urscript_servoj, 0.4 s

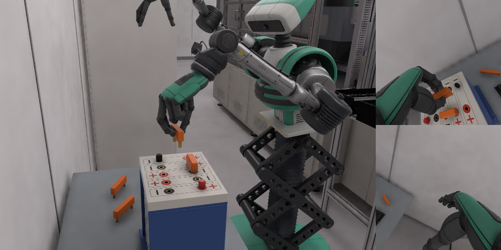R joints 132 13 -74 65 -100 102 -130, 544 -18 553, 0 0 -100, 100 0 0, 96, tips 15 -12 123, 21 106 124, 4 106 125, -13 107 122, -28 104 102. L joints 67 72 -24 85 66 -88 14, 537 518 342, -1 -1 -100, -97 -23 1, 11, tips 15 -33 124, 23 -59 125, 7 -59 125, -10 -42 56, -22 -41 51. Torso joints 218. Base. Camera 622 1217 607, -15 -93 -34, -99 15 1
servoj([2.3074, 0.2315, -1.2935, 1.1295, -1.7431, 1.7802, -2.2718]) # right
rq_move(0) # right
set_thumb([0.015, -0.012, 0.123]) # right
set_index([0.021, 0.106, 0.124]) # right
set_middle([0.004, 0.106, 0.125]) # right
set_ring([-0.013, 0.107, 0.122]) # right
set_little([-0.028, 0.104, 0.102]) # right
servoj([1.1709, 1.2637, -0.4243, 1.4847, 1.1578, -1.5346, 0.2380]) # left
rq_move(227) # left
set_thumb([0.015, -0.033, 0.124]) # left
set_index([0.023, -0.059, 0.125]) # left
set_middle([0.007, -0.059, 0.125]) # left
set_ring([-0.010, -0.042, 0.056]) # left
set_little([-0.022, -0.041, 0.051]) # left
set_torso([0.218])
set_base([0.000, 0.000, 0.0000])

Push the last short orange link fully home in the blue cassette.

servoj([2.3075, 0.2324, -1.2932, 1.1298, -1.7426, 1.7809, -2.2722]) # right
servoj([1.3538, 1.1152, -0.4516, 1.0232, 1.1098, -1.4792, -0.2219]) # left
rq_move(255) # left
set_thumb([0.017, -0.052, 0.118]) # left
set_index([0.022, -0.049, 0.122]) # left
set_middle([0.005, -0.048, 0.120]) # left
set_little([-0.021, -0.041, 0.051]) # left
